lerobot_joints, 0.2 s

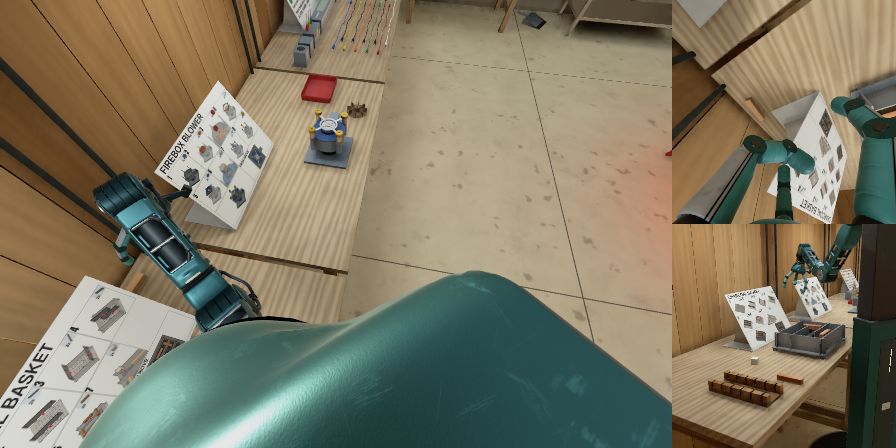R joints -3 33 95 -5 -89 -150, 597 53 245, 4 26 -96, -92 39 7, 91, tips 0 24 115, 59 34 153, -60 35 153. Torso joints 836. Base. Camera 80 -46 855, 38 -35 -86, -67 -74 0
{"j1.pos": -2.7, "j2.pos": 32.8, "j3.pos": 94.5, "j4.pos": -4.7, "j5.pos": -89.0, "j6.pos": -150.0, "grip.pos": 62, "thumb_x.pos": 0.0, "thumb_y.pos": 24.0, "thumb_z.pos": 115.0, "index_x.pos": 59.4, "index_y.pos": 34.3, "index_z.pos": 152.7, "middle_x.pos": -59.8, "middle_y.pos": 34.5, "middle_z.pos": 153.0, "t1.pos": 836.0, "forward.pos": 0.0, "left.pos": 0.0, "turn_left.pos": 0.0}

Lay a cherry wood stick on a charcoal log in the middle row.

{"j1.pos": -4.9, "j2.pos": 38.7, "j3.pos": 87.2, "j4.pos": -1.2, "j5.pos": -87.0, "j6.pos": -151.0, "grip.pos": 61, "thumb_x.pos": 0.0, "thumb_y.pos": 23.8, "thumb_z.pos": 113.9, "index_x.pos": 59.2, "index_y.pos": 34.6, "index_z.pos": 152.8, "middle_x.pos": -60.4, "middle_y.pos": 34.3, "middle_z.pos": 152.9, "t1.pos": 836.1, "forward.pos": 0.0, "left.pos": 0.0, "turn_left.pos": 0.0}
